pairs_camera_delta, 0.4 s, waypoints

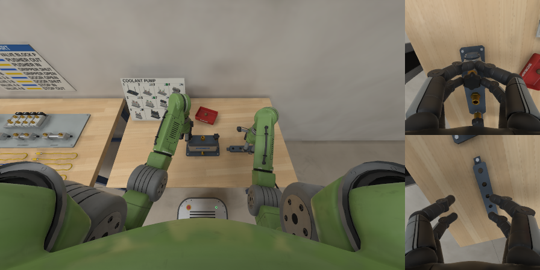R 252 55 754, -1 50 87, 31 -82 47, 59, tips 19 -38 147, 18 37 147, -18 38 146, -18 -38 147. L -92 3 758, 0 51 86, 13 -85 50, 0, tips 19 11 141, 18 -4 140, -18 -23 146, -18 22 146. Base. Head 0 60. Camera 844, 0 -50 -87

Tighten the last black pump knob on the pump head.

R: position x=+0 y=+0 z=+0 rotation rx=-0.1 ry=+0.0 rz=+0.0 grip=+1 index index_x=+0 index_y=-1 index_z=+0 middle middle_x=+0 middle_y=+0 middle_z=+0 ring ring_x=+0 ring_y=+0 ring_z=+0 | L: position x=+4 y=-8 z=+4 rotation rx=+0.2 ry=+15.6 rz=+26.9 thumb thumb_x=+0 thumb_y=-2 thumb_z=-1 index index_x=+0 index_y=+2 index_z=-1 middle middle_x=+0 middle_y=+24 middle_z=-9 ring ring_x=+0 ring_y=-23 ring_z=-9 | base forward=+0 left=+0 turn_left=+0.0 | head pan=+0.1 tilt=-0.1
